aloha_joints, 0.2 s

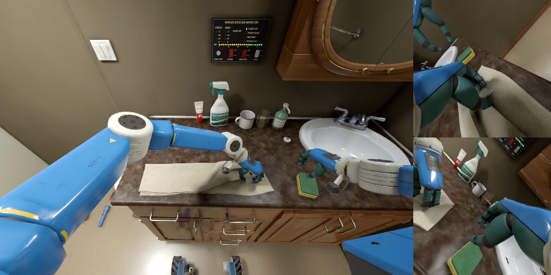R joints 33 108 -67 130 -164 22 -96, 459 -373 950, 17 3 -99, 97 16 17, 32, tips 15 23 125, 21 71 125, 4 70 125. L joints 79 13 -96 70 114 -34 -46, 475 -183 843, 0 0 -100, 18 98 0, 31, tips 15 -24 124, 21 -70 125, 4 -70 126. Torso joints 661. Base. Head 0 46. Camera 134 -3 1453, 70 0 -72, 0 -100 0
[1.375, 0.228, -1.681, 1.228, 1.995, -0.586, -0.799, 0.33, 0.015, -0.024, 0.124, 0.021, -0.070, 0.125, 0.004, -0.070, 0.126, 0.570, 1.878, -1.172, 2.263, -2.862, 0.378, -1.679, 0.34, 0.015, 0.023, 0.125, 0.021, 0.071, 0.125, 0.004, 0.070, 0.125, 0.661, 0.000, 0.000, 0.000, 0.000, 0.798]

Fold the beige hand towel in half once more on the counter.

[1.377, 0.228, -1.682, 1.229, 1.995, -0.586, -0.796, 0.25, 0.015, -0.026, 0.124, 0.021, -0.065, 0.125, 0.004, -0.064, 0.126, 0.571, 1.879, -1.172, 2.264, -2.863, 0.378, -1.678, 0.34, 0.015, 0.023, 0.125, 0.021, 0.071, 0.125, 0.004, 0.071, 0.125, 0.661, 0.000, 0.000, 0.000, 0.001, 0.798]
